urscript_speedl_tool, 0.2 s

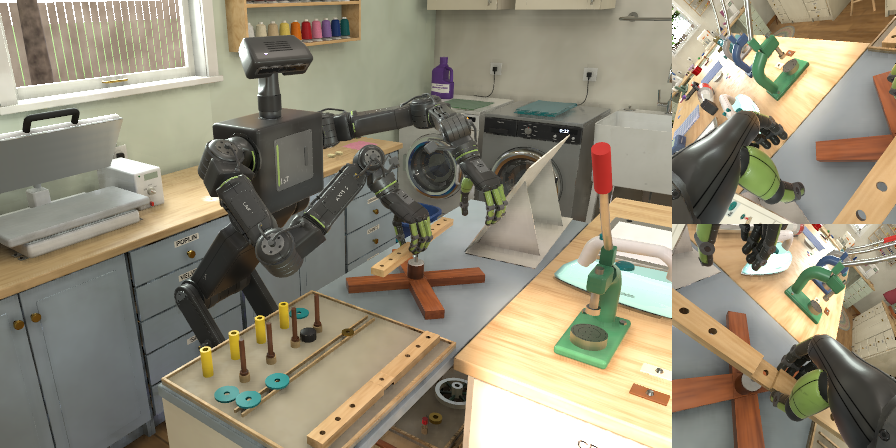R 168 547 1260, 0 100 0, 87 0 -49, 25, tips 15 28 124, 21 68 125, 5 68 125, -12 67 122, -28 65 110. L 341 508 1347, 0 100 0, -57 0 82, 65, tips 15 -7 125, 21 -86 125, 4 -86 126, -12 -87 122, -27 -89 109. Base. Camera 663, -1 36 93, 100 2 0

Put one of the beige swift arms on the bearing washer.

speedl(in_tool([-0.001, 0.001, 0.010, -0.02, 0.05, 0.11]), a=5) # right
rq_move(226) # right
set_thumb([0.000, 0.000, 0.000]) # right
set_index([0.000, 0.000, 0.000]) # right
set_middle([0.000, 0.000, 0.000]) # right
set_ring([0.000, 0.000, 0.000]) # right
set_little([0.000, 0.000, 0.000]) # right
speedl(in_tool([0.000, 0.000, 0.000, 0.00, 0.00, 0.00]), a=5) # left
rq_move(82) # left
set_thumb([0.000, 0.000, 0.000]) # left
set_index([0.000, 0.000, 0.000]) # left
set_middle([0.000, 0.000, 0.000]) # left
set_ring([0.000, 0.000, 0.000]) # left
set_little([0.000, 0.000, 0.000]) # left
set_base([0.000, 0.000, 0.00])
